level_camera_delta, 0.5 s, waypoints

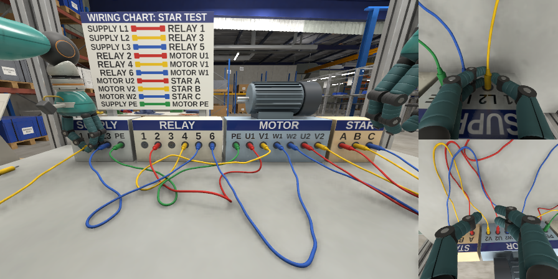R 311 35 242, 0 97 23, -100 0 1, 22, tips 0 -20 146, 12 19 147, -12 19 147. L -342 124 402, 1 100 9, -100 0 5, 5, tips 0 12 144, 12 -9 146, -12 -11 146. Base. Head 0 15. Camera 183, 0 25 97, 100 0 0

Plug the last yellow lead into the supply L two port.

R500501501500500500501t500499500i500500500m500500500 L500498498502500499507t500504501i500496500m500496500 B500500500
